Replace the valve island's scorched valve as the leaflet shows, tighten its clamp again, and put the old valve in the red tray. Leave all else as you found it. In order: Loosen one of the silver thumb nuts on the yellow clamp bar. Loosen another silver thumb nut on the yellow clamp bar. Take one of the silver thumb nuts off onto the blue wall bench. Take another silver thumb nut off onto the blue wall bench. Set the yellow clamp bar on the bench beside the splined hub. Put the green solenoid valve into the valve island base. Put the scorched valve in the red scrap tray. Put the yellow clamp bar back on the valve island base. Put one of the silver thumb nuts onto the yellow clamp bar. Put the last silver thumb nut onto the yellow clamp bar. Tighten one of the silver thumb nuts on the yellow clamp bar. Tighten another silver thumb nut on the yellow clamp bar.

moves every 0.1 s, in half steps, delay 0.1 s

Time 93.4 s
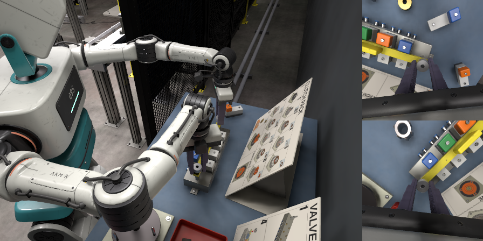C542 R503665372500600500600500506029e469592305 L528666432500600500508500600029e461604465

R500500500500504500500
L502500500500500500500
hold
R500500500500500500510 L502500500500500500510
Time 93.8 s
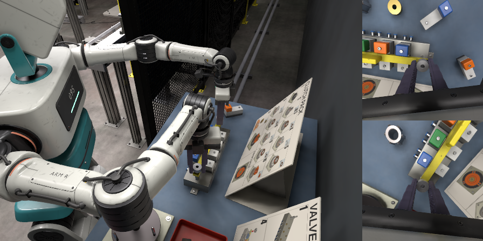C542 R503665372500600500600500501029e469592305 L528666432500600500512500599029e461604465

R500500500500500500509 L502500500500500500508
hold
L502500500500498500500
hold
hold
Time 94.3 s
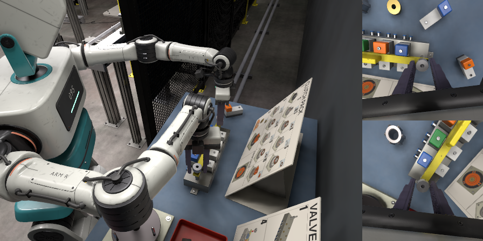C542 R503666372500600500600500501039e469592305 L528665432500600500512500599037e461604465

R500498500500490500500 L498500498500492500500
R500500500500450500500 L498500500500450500500
R500500500500406500500 L500500500500406500500
R500500500500386500500e502504504 L500500500500386500500
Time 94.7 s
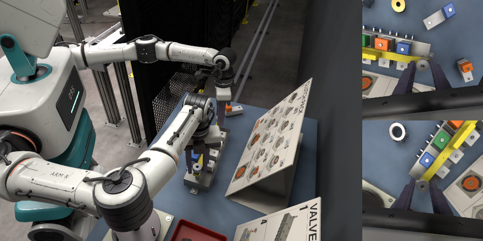C542 R503665372500600500596500528038e470594305 L528665432500600500485500599037e461604465

R500500500500384500500 L500502500500384500500
R500500500500384500500 L500502500500384500500
R500500500500382500500e502504504 L500500500500382500500
R500500500500382500500 L500498500500382500500
